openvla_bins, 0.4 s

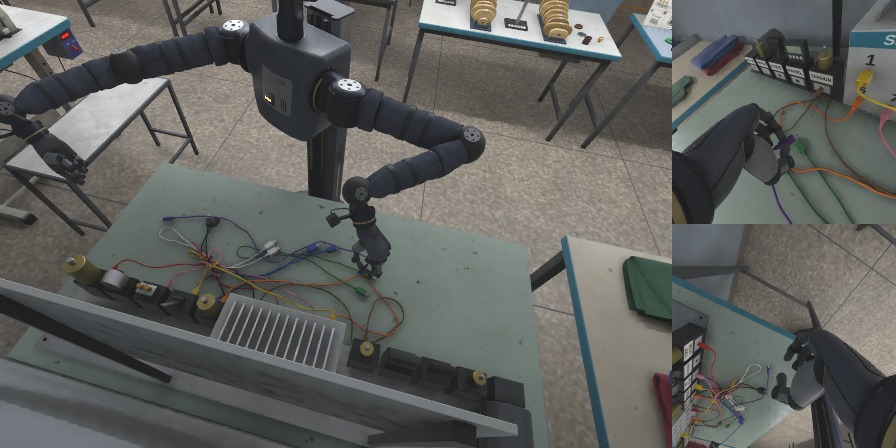R -717 -127 905, 83 56 8, -36 40 84, 10, tips 18 29 107, 18 65 108, 6 43 74, -10 41 66, -22 40 59. L 72 125 857, -23 70 67, -72 -59 37, 0, tips 19 -36 106, 18 -57 108, 6 -45 62, -10 -42 56, -22 -41 51. Base. Camera 862, 5 -57 -82

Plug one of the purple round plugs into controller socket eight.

128 128 128 128 128 128 28 128 128 128 128 128 128 128 128 128 128 128 128 128 128 128 135 130 129 129 126 127 0 128 128 128 128 128 128 128 128 128 128 128 128 128 128 128 128 128 128
